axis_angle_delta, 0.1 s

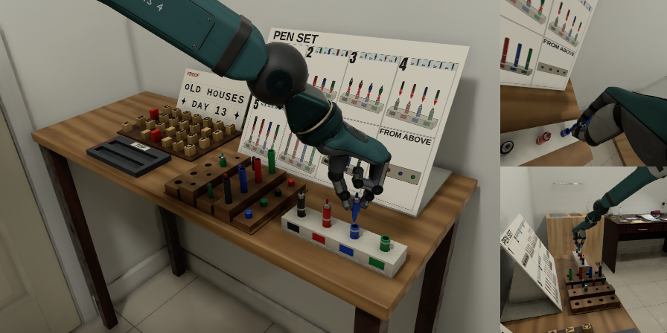R 693 -294 896, 0 0 -100, 90 -44 0, 1, tips 16 35 124, 16 57 126, 7 45 63. Camera 322 -692 1257, 39 78 -48, 88 -48 -7

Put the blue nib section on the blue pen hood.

position: 0.0 0.0 -0.6; rotation: 0.88 0.20 0.43 0.1; gripper: 0.0; thumb: 0.2 1.4 -0.5; index: 0.2 -1.5 -0.5; middle: 0.0 0.0 0.0
